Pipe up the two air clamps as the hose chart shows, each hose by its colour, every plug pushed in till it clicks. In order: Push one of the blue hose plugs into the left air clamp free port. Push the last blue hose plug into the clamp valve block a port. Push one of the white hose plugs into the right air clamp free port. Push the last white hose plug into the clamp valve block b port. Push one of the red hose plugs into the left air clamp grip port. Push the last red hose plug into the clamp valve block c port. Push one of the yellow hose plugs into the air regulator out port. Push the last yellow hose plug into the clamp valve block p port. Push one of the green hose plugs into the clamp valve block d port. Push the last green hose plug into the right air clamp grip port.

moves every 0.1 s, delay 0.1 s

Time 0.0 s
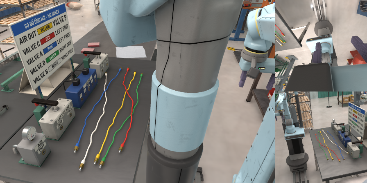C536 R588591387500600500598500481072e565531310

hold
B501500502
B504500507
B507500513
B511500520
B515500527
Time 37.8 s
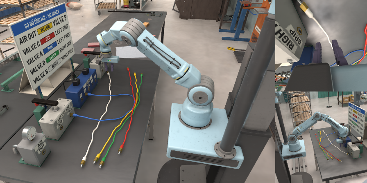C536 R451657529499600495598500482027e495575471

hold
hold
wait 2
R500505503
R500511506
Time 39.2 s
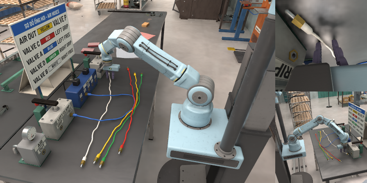C536 R452673533499600495598500481027e491584475

R519500496
R522499495
R516493496
R506488499
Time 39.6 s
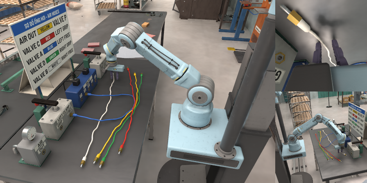C536 R460672531499600495598500481027e494578473

R499486502502498499500
R498485503504495499500
R497482505508491499500
R496480507511489499500
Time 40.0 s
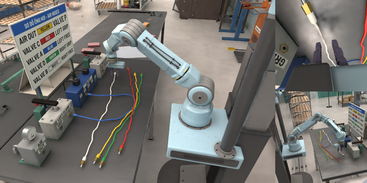C536 R459665533500600501599500489027e496575471

R494481508511488499500
R493482510511487499500
R492484512512488500500
R491488511510489501500
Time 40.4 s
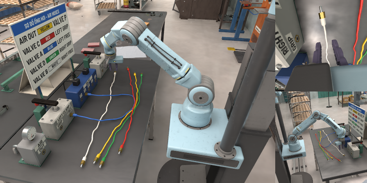C536 R456657537499598518600500508027e497572466

R492493509507492501500
R495496507505495500500
R497499503
hold
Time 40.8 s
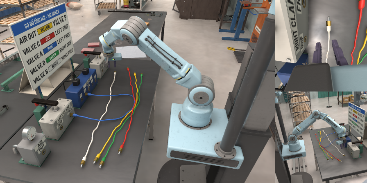C536 R454655540496597525599500516027e496571465

hold
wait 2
R503505504500502500500
R505512508500503500500
R508524513500506500500
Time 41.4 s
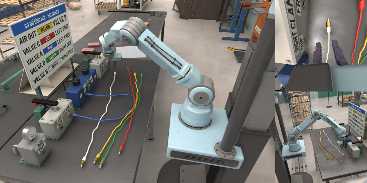C536 R455658542497597525599500513027e496573466

R508532514500508500500
R506532510500507500500
R503525505500504501500
R501517501
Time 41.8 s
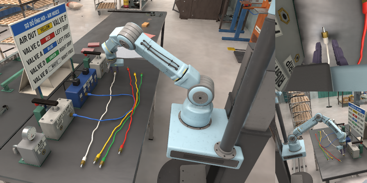C536 R457670546499597526600500504027e492580471

R501512500
hold
R500501500
R500501500500500500473
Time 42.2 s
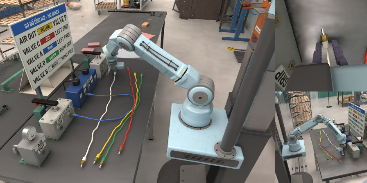C536 R457673546499597525600500504027e492582472

hold
hold
hold
hold
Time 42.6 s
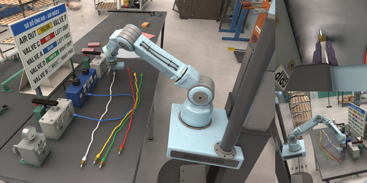C536 R458673546499597526600500504013e492582472

hold
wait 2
R500494500
R500486501500498500500
R501481502501492500500
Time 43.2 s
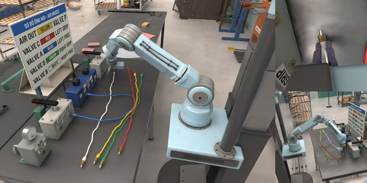C536 R457671546498597525600500505013e492580471

R502482502500487500500
R502484502500483500500
R502485502500481500500e513485505
R502486502500481500500e514486506
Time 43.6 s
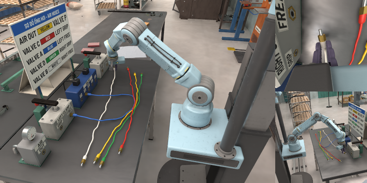C536 R458663547492597525596500529013e498573474

R502486502500482500500
R504487503500481500500
R504488504500481500500
R504489504500482500500
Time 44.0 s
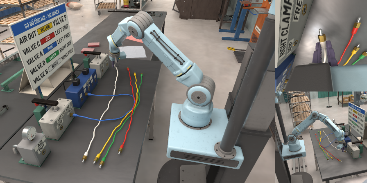C536 R460658548486597522584500554013e505567478

R504491504500485500500
R503495502500492500500
hold
hold
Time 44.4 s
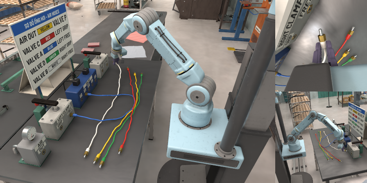C536 R461655549483597520575500566013e509565481

R500500500500500500500
R501500501500499500500
R502497503500493500500
R505495505500487500500
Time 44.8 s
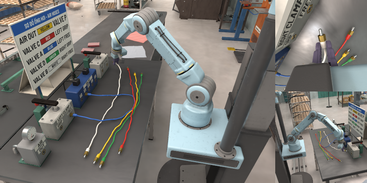C536 R461655550482597519572500569013e510565482

R507495508500484500500
R507498510500482500500
R505502511500481500500
R503506510500481501500
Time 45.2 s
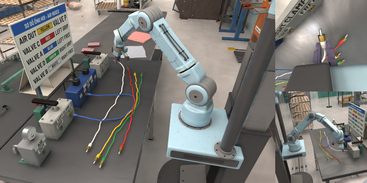C536 R464654554478597514552500586013e516564489

R499510508500481501500
R497512507500481500500
R492515507500483500500
R488518507500486500500
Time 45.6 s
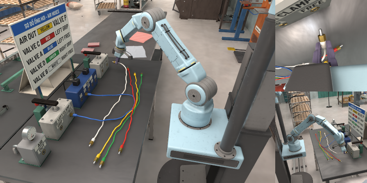C536 R462659557475597507526500597013e518569498

R486515506500492500500
R487509504
R492504502
hold
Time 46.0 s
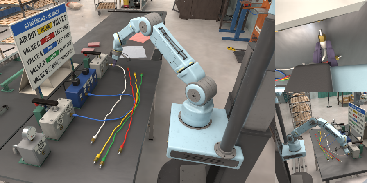C536 R457664559475597505519500598013e516575501

hold
hold
hold
R495499501
R491499501
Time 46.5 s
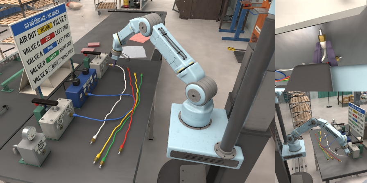C536 R456664559474596505519500598013e515576501

R489500502500499499500
R490500502
R490500502500500500500
R488500502
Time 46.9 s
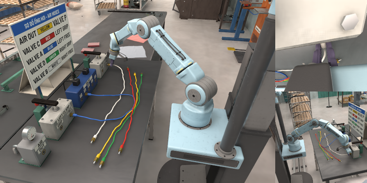C536 R452664560475597505519500598013e512579501

R487500503
R486500503
R489499502
R491499502
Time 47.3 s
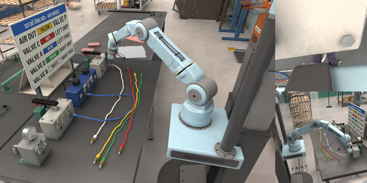C536 R450664560476597504519501598013e511582502

hold
hold
R496499501
R500499500
R501499499
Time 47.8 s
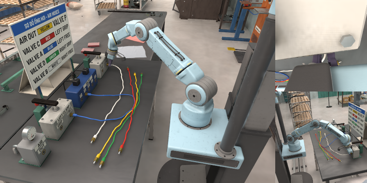C536 R450664560476597505519500598013e511581502

hold
hold
R500499500
R500499500500500500514
hold
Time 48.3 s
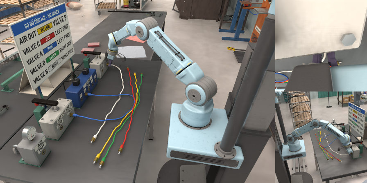C536 R450664560475597505519500598013e511580502

hold
hold
hold
hold
R501494498
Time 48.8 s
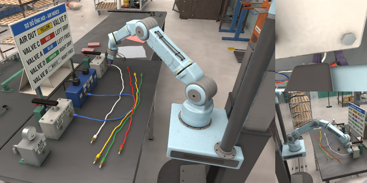C536 R450664560475597505519500598027e511580501

R504487493
R508482480500499500500
R510480468500497500500
R508481457500493500500
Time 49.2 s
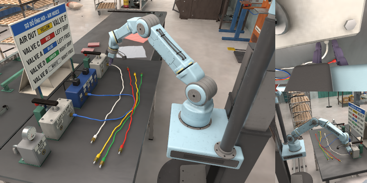C536 R453658554475597505518500598027e515571496

R507485451500489500500
R504490447499485500500
R503492446499483500500
R502494445500483499500
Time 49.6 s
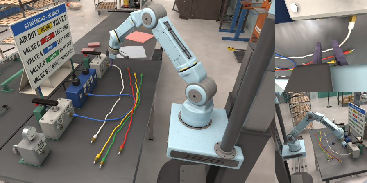C536 R456652533474597500500500600027e521558486

R502496445500483499500
R502497445500483500500
R502498448499483500500
R502499448499483500500
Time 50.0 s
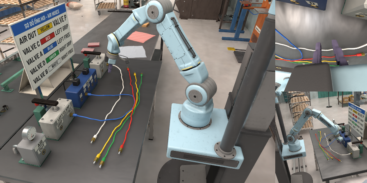C536 R457650509475597494474499597027e525551477

R501500447500483500500
R501501447500483500500e501491480
R500502446500483500500
R499502447500484500500
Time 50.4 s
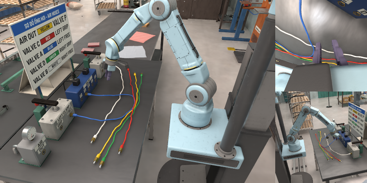C536 R458650486477597487450500587027e526547469

R499502446500483500500
R499502446499483500500
R499502445499483499500
R499503447500483500500
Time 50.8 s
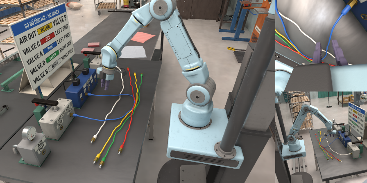C536 R458651462481597482430500571027e525545462

R499504446500483500500
R500505445500483500500
R500505445500483500500
R499505445500484500500
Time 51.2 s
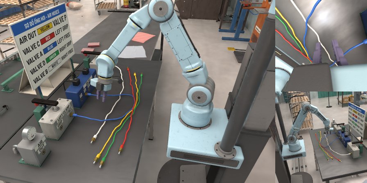C536 R458653439487597478414500551027e522546455

R499504446499485500500
R499505451499488500500
R500505456500492500500
R500504467500496500500
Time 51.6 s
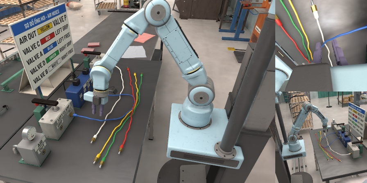C536 R458655416492597475405500532027e516548446

R500502479500498500500
R499501492
hold
R500500500
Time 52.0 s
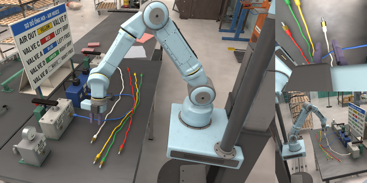C536 R458656408492597476404500530027e515549443

hold
hold
hold
R498505497
R497511493
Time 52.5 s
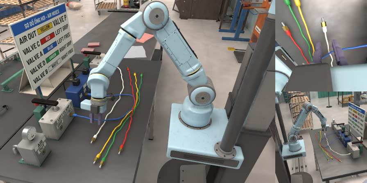C536 R458657408492597475405500530027e515550443

R495523490500499500500
R495531489
R496531492500499500500
R498524495
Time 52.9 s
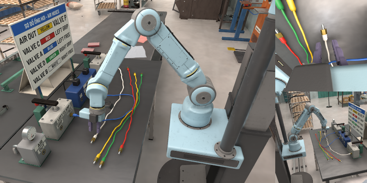C536 R456668403493597475404500528027e506556440

R499517498
R499511499
R500505500
hold
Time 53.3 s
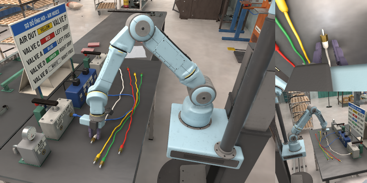C536 R456673403493597475404500528027e503559440

hold
R500502500500500500473
hold
hold
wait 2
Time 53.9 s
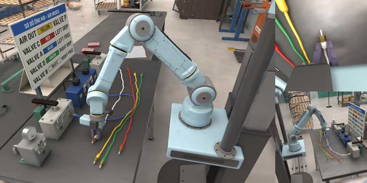C536 R456673403493597475404500528013e503559440

hold
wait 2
R501494501
R501486502500501500500
R500473508500505500500
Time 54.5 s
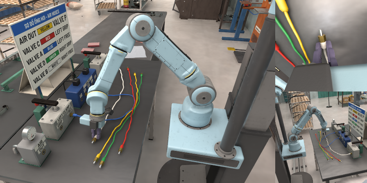C536 R456672403493597475404500528013e505558440

R500464515500510500500
R500464522500514500500
R500471525500517499500
R499477528500519499500e522485499
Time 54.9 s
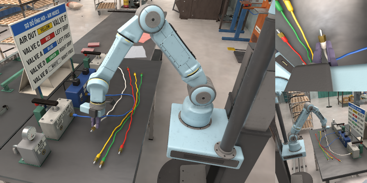C536 R456658410488597477410500544013e516549443

R499480530501519500500e520487498
R500485528501517500500
R499489527500515499500
R500494517500509499500
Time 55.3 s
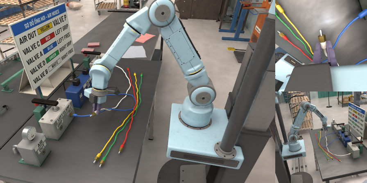C536 R455650423483597481425500567013e523544443

hold
hold
hold
hold
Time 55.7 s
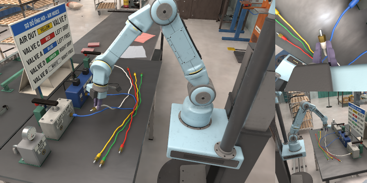C536 R455649425483597482429500570013e523544443

R499497511500506500500
R498494523501512500500
R499494531501516500500
R499496533500517500500
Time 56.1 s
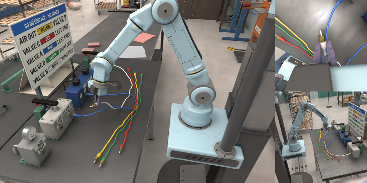C536 R454647434480597485441500580013e525543444

R498497534500517500500
R497498535501518499500
R497501535501518499500
R497504535500518500500
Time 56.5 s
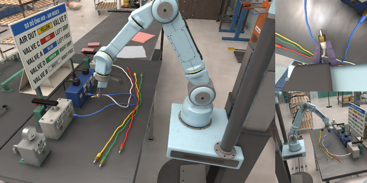C536 R453647449478597491464500593013e525543447

R497505535500518500500
R496507535500518500500
R495510533501518500500
R494512533501518499500
